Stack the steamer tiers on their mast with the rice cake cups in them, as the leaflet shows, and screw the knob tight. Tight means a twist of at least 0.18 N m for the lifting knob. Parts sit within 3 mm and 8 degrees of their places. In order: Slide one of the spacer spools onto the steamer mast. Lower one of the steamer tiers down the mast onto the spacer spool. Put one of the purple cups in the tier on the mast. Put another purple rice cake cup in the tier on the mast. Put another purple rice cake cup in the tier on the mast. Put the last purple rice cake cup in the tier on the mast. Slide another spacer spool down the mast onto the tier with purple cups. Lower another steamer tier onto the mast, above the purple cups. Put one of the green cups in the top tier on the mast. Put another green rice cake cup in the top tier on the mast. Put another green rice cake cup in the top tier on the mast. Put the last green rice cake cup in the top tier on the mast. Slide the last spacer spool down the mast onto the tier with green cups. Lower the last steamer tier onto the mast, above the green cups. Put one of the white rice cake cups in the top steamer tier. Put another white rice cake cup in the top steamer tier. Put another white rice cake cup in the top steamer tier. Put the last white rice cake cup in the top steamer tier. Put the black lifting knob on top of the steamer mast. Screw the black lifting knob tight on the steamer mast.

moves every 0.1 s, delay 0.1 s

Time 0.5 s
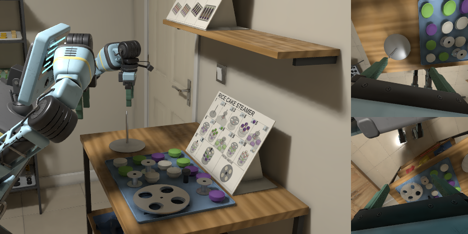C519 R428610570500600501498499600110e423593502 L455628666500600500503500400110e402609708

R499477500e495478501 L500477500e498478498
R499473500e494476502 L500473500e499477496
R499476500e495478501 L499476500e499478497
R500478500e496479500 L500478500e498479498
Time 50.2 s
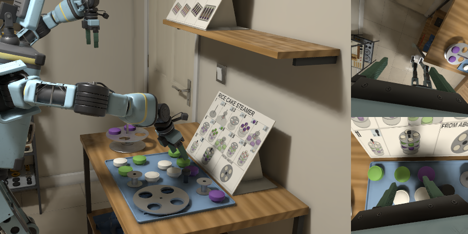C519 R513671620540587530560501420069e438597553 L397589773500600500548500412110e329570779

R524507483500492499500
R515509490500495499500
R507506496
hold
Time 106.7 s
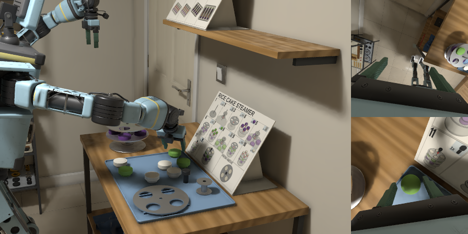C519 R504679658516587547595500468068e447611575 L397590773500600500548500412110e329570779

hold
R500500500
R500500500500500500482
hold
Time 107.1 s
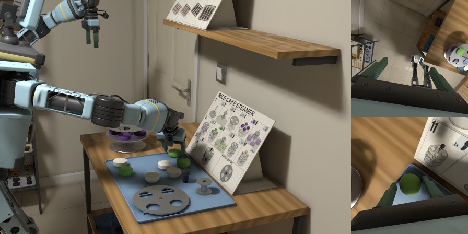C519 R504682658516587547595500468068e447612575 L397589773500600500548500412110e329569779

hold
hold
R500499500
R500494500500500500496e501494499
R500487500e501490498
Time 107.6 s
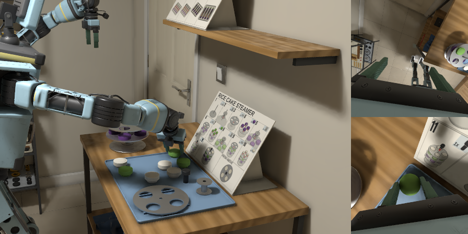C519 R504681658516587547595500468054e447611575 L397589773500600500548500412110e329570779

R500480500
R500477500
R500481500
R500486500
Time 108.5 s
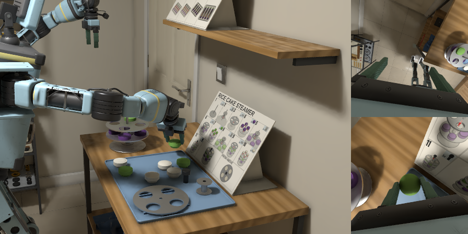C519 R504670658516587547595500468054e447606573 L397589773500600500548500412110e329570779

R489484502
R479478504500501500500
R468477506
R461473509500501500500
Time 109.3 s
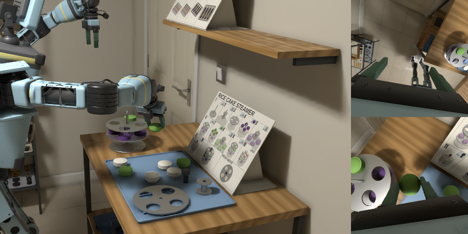C519 R481653662518586547594500465054e444597565 L397589773500600500548500412110e329570779

R450493511e500493502
R449497513e502496506
R449501515500499500500e504497511
R451500521500498500500e507496521
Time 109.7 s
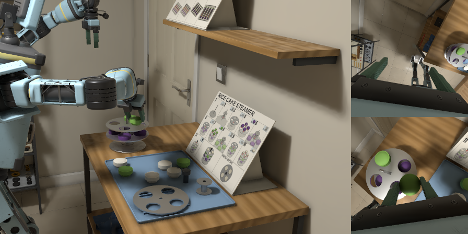C519 R459649667517587547594500465054e444594565 L397590773500600500548500412110e329570779

R455501526500497500500e509495530
R465502531
R476501532500498500500
R486505525
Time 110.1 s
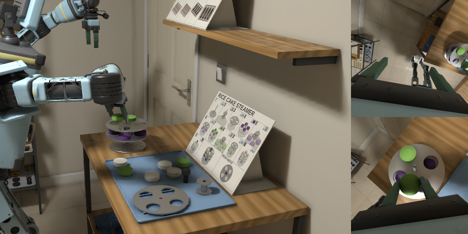C519 R439650680516586548595500468054e448592581 L397589773500600500548500412110e329570779

R493507515
R497505507
R499502502
hold
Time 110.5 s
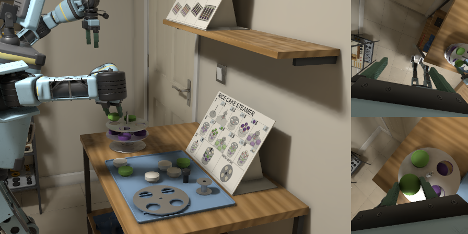C519 R436652686516587548595500469054e449593586 L397589773500600500548500412110e329570779

hold
hold
R500507500
R500514501
R500516502
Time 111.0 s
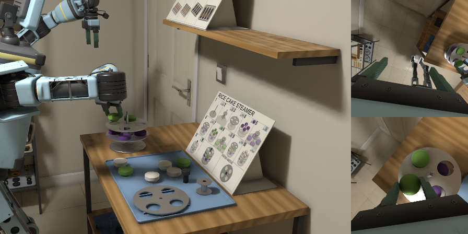C519 R436653686516587548595500469054e449594586 L397589773500600500548500412110e329570779

R500513501e500505502
R500508500e500501501
hold
hold
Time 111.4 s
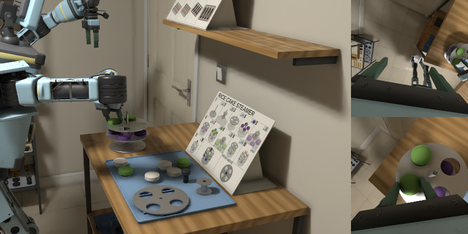C519 R436658686516586548595500469054e449596587 L397589773500600500548500412110e329570779

hold
R500501500500500501515
hold
R500501500500500500500
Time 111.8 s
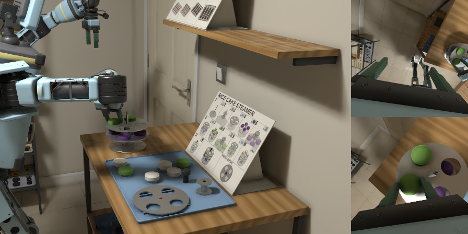C519 R436659686515587548595501469069e449596587 L397590773500600500548500412110e329570779

hold
R500498499
R500490499
R501482497500499500500
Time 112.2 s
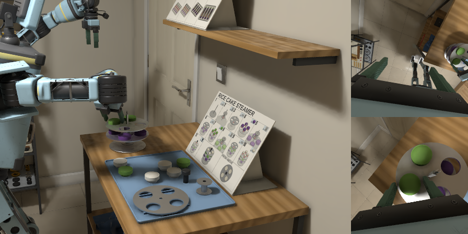C519 R436657686516586548595500469069e449595587 L397589773500600500548500412110e329570779

R504483484500497500500
R508490468500494500500
R511499455500492500500e488500447
R513507450500490501500e483504442
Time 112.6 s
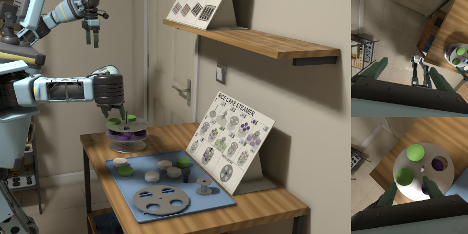C519 R438652677513586549597500475069e448594578 L397590773500600500548500412110e329570779

R514511449500489501500e478509443
R514512449500489500500e474510446
R513514449500489500500
R513516449500489501500
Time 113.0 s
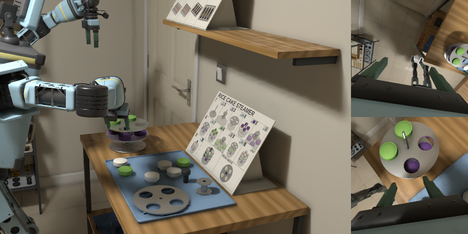C519 R445658652504586550600500492069e435598548 L397589773500600500548500412110e329570779

R514517450500489500500
R514517450500489500500
R513518450499489500500
R513517451499490500500
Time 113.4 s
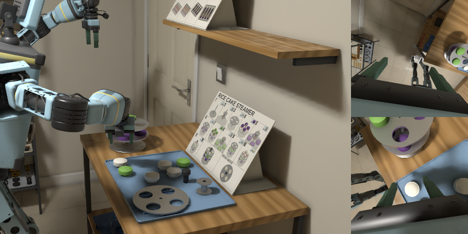C519 R451664632497586551600500506069e425601536 L397589773500600500548500412110e329570779

R512516455500491500500
R511516461500492500500
R508516473500494500500
R504514486
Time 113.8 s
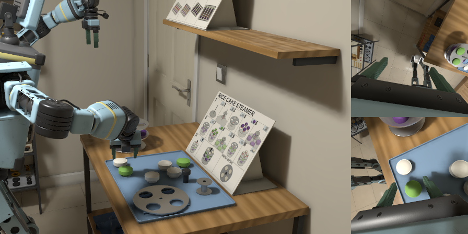C519 R456671614490586550598500518069e416603528 L397589773500600500548500412110e329570779

R501509494499499500500
hold
hold
hold
hold
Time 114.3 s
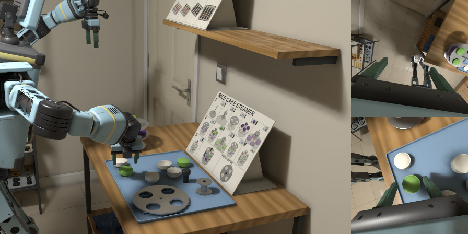C519 R456674612490587549598501520069e415604527 L397589773500600500548500412110e329570779

R501507501
R501515500500500499500
R501518500
R501515500
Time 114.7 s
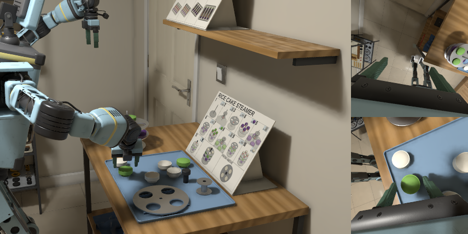C519 R456679612490587549598500520069e416604528 L397589773500600500548500412110e329570779

R500509500
hold
hold
R500500500500500500481
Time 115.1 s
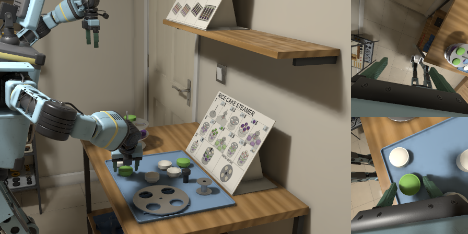C519 R457682612490587549598500520069e417605529 L397589773500600500548500412110e329570779

hold
hold
hold
R500499500
R500493500
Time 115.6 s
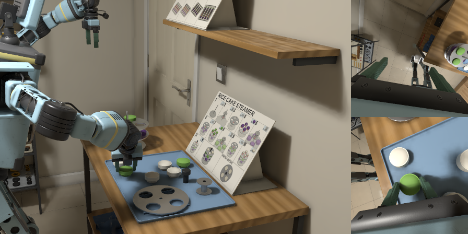C519 R457682612490587549598500520053e417605529 L397589773500600500548500412110e329570779

R500487500
R500481499
R500478500
R500481500
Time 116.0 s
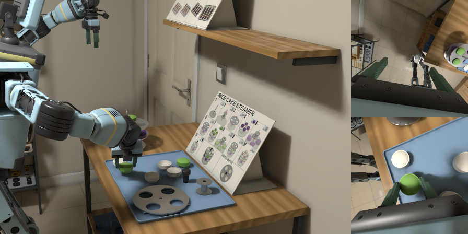C519 R457677612490587549598500520053e416604528 L397589773500600500548500412110e329570779

R500486500
R499493500
hold
hold
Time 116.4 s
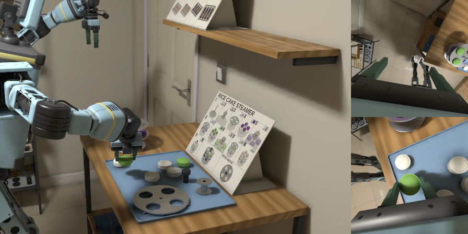C519 R456671612490587549598500520053e414603527 L397589773500600500548500412110e329570779

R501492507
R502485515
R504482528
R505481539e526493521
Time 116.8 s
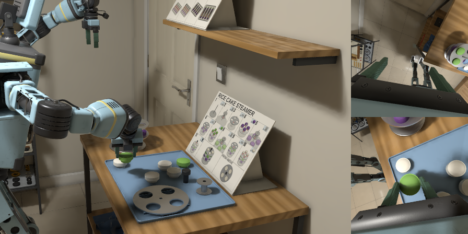C519 R457666616490587549598500520053e418603530 L397589773500600500548500412110e329570779

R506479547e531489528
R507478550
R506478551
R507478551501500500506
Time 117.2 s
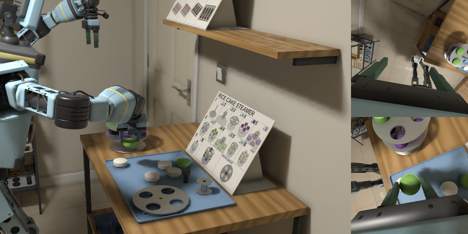C519 R459657636490587549598500520054e432598543 L397589773500600500548500412110e329569779

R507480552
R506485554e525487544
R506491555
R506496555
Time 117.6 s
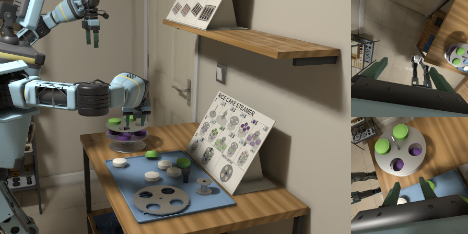C519 R462650656489586549598500520050e440595557 L397589773500600500548500412110e329569779

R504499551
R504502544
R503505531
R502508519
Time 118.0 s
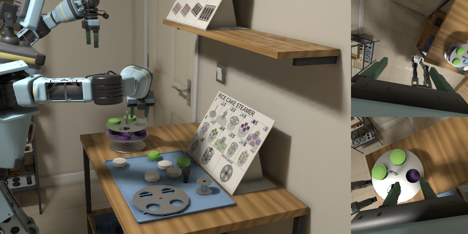C519 R464650680489586549598500521050e448594580 L397589773500600500548500412110e329570779

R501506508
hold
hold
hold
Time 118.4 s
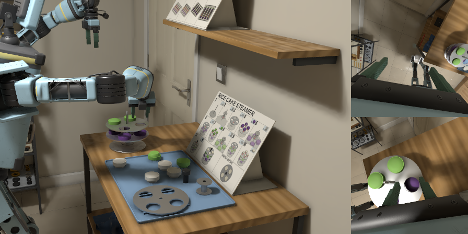C519 R464652684490586550598500520050e449595583 L397589773500600500548500412110e329570779

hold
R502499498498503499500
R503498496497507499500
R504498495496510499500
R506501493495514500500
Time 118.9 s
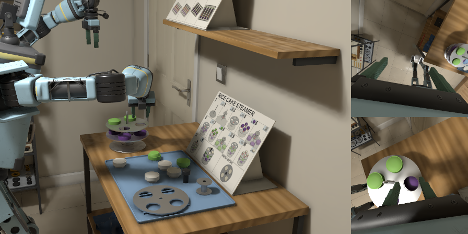C519 R465651683493587548599499516050e448593582 L397589773500600500548500412110e329570779

R507502492493516500500e499486503
R507503491492517500519
R507503491493517500500
R507504490493517500500
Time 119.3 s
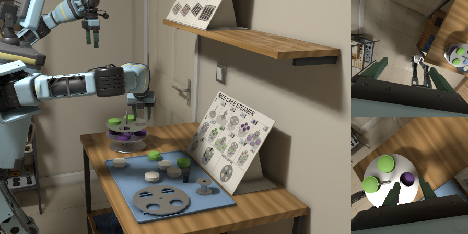C519 R468652679504592539599500490057e448587584 L397590773500600500548500412110e329570779

R506504490493517501500
R506503490493517502500
R506503491493517503500
R506503491493517503500
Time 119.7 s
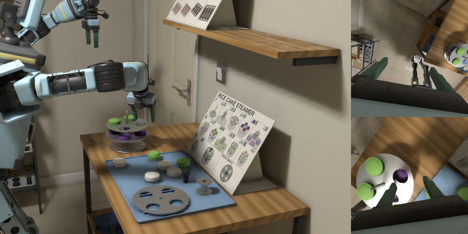C519 R470654675510595529595500468069e448585585 L397589773500600500548500412110e329570779

R505503490493517503500
R504502490494518503500
R505502491494518504500e499494509
R505502491494517504500
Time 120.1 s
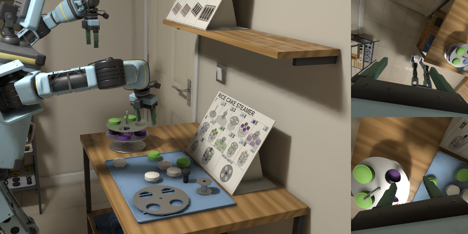C519 R473655671511598517583500444069e448584589 L397589773500600500548500412110e329570779

R504502491494517504500
R503502491495517505500
R504501492496517506500
R504501492496517506500
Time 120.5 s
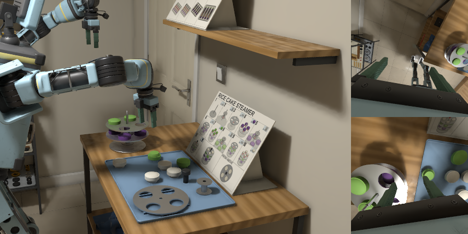C519 R475656667507600505563500423069e448583593 L397590773500600500548500412110e329570779

R503501492496517506500
R502501492496517506500
R502502492496517506500
R502503492497517506500
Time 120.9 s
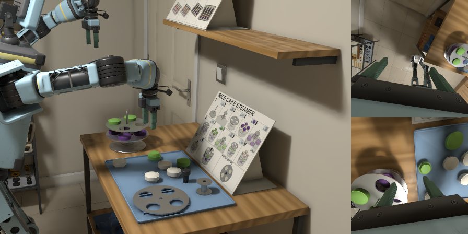C519 R476656664499600499544500410069e448583594 L397589773500600500548500412110e329570779

R502503493498517507500
R502503493498517507500
R502504494499517507500
R501504495499516507500
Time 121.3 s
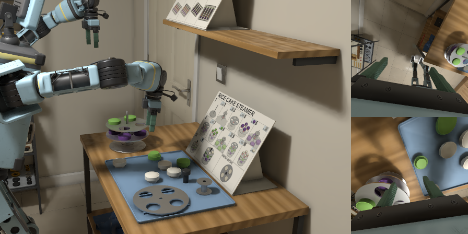C519 R477658660487599497517500401069e448586595 L397589773500600500548500412110e329570779

R500503496499510504500
R500501499500503501500
hold
hold
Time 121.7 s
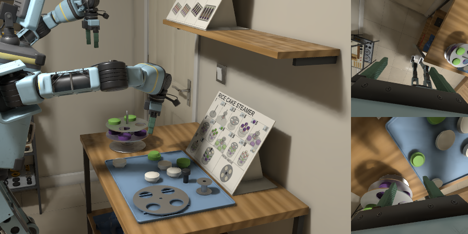C519 R477659659482598499504500400069e449587595 L397589773500600500548500412110e329570779

R500503497500507503500
R501505495500514506500e501503498
R501506494501517508500
R501505495501517507500
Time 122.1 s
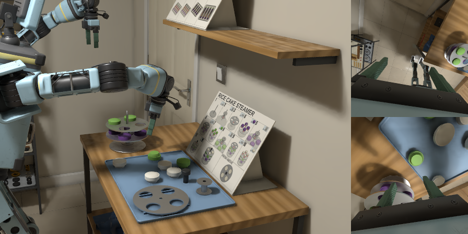C519 R477660658476597502491500400069e449588594 L397590773500600500548500412110e329570779

R501506495501518507500
R500507496502517507500
R501507495503517507500
R502506496503517507500
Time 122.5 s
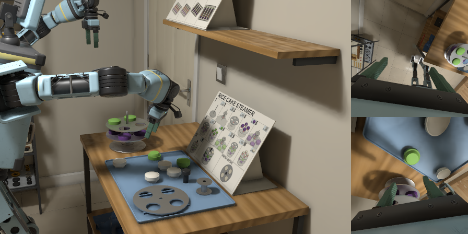C519 R478663655467593514463500407069e449592589 L397589773500600500548500412110e329570779

R502507496503517507500
R501507496504517506500
R502506496504517506500
R502506496505517506500
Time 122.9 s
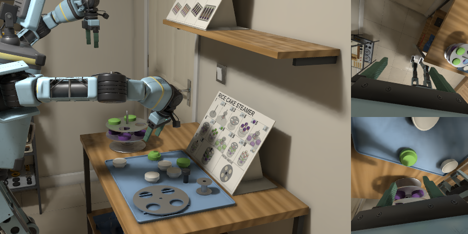C519 R479666653463589528440500420069e449596583 L397589773500600500548500412110e329570779

R502507496505517505500
R503506496505517505500
R503506496506517505500
R503505496506517505500
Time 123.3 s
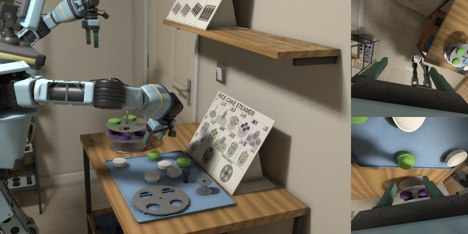C519 R480669652466583544421500438069e447599575 L397589773500600500548500412110e329570779

R503505496506517504500
R504506496506517503500
R504507496506516503500
R504507497506514503500
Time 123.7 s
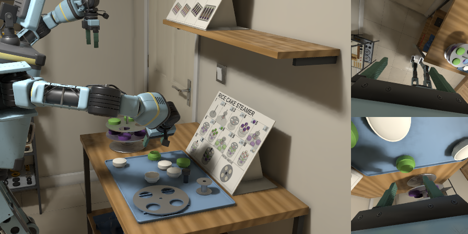C519 R481671650474577559409500460069e445602566 L397589773500600500548500412110e329570779

R503507498504510502500
R502507498503507500500
hold
hold
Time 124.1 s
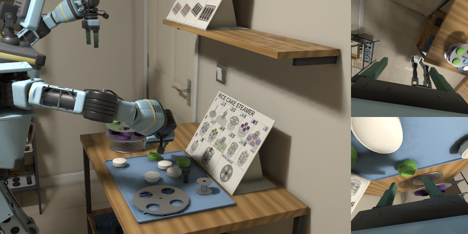C519 R482674649480573565405500470069e443605562 L397589773500600500548500412110e329570779

R501500500500500500500
Re501497503
R500500500
hold
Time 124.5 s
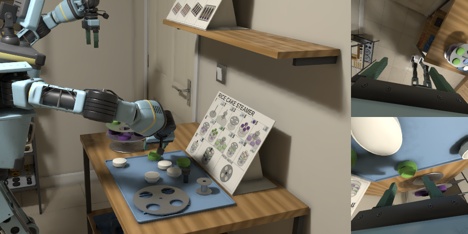C519 R482674649480573565405501470069e443604562 L397589773500600500548500412110e329570779

hold
hold
R499506501
R499514502
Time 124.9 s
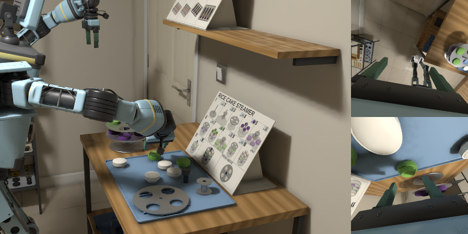C519 R482674649480573565405501470069e443604563 L397589773500600500548500412110e329570779

R499518502500500501500
R499518501
R500516500
R500513500
